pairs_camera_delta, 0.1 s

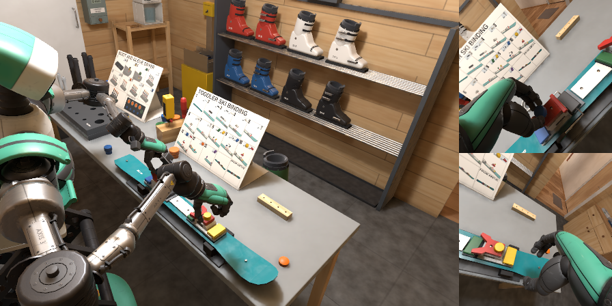R -52 174 894, -4 83 56, 86 -26 45, 47, tips 15 16 124, 24 78 126, 6 78 125, -10 40 66, -21 39 59. L -254 57 1135, -4 83 55, -87 24 -43, 16, tips 15 -31 124, 24 -63 126, 6 -61 125, -10 -42 56, -22 -41 51. Base. Camera 817, 5 -83 -55

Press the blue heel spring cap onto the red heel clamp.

R: position x=+0 y=+0 z=+0 grip=+1 thumb thumb_x=+0 thumb_y=+0 thumb_z=+0 index index_x=+0 index_y=-1 index_z=+0 middle middle_x=+0 middle_y=+0 middle_z=+0 ring ring_x=+0 ring_y=+0 ring_z=+0 little little_x=+0 little_y=+0 little_z=-1 | L: position x=-1 y=+5 z=+4 grip=-15 thumb thumb_x=+2 thumb_y=-18 thumb_z=-6 index index_x=-2 index_y=+11 index_z=-3 middle middle_x=+0 middle_y=+9 middle_z=-4 ring ring_x=+0 ring_y=+0 ring_z=+0 little little_x=+0 little_y=+0 little_z=+0 | base forward=+0 left=+0 turn_left=+0.0
